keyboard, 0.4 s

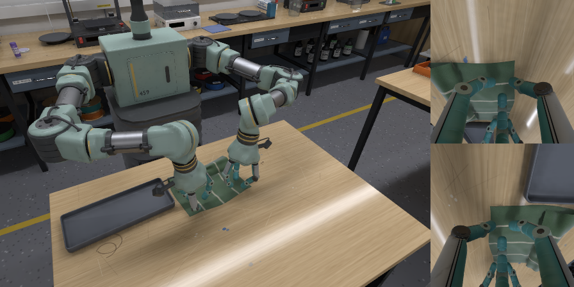R -52 600 517, 14 98 10, -7 -9 99, 27, tips 0 -21 146, 19 11 146, -19 10 146. L 65 599 589, -14 99 -9, 88 9 -47, 28, tips 0 22 147, 19 -11 147, -19 -11 146. Base. Camera 628, 0 61 79, 100 0 0

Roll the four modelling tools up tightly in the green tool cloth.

R> f2 s1 L> f1 s1
